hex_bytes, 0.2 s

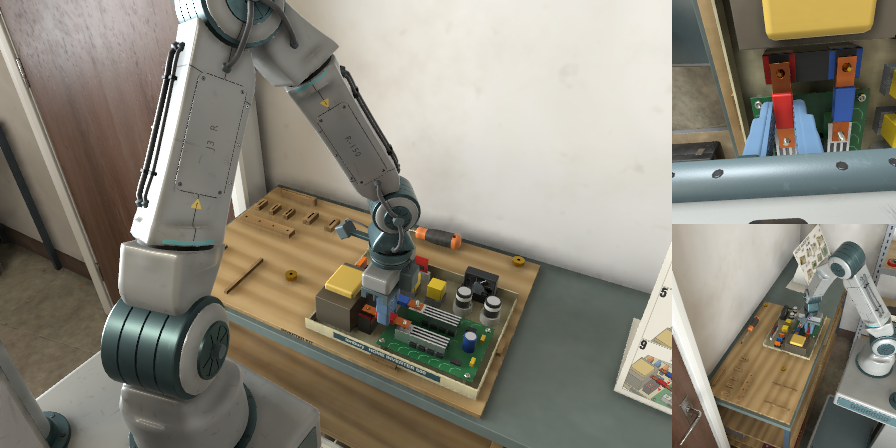R 74 632 630, -1 100 0, 50 0 87, 17. Base. Camera 702, -1 57 82, 100 2 0

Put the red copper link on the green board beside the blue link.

8037F5841800800800FFF800800800
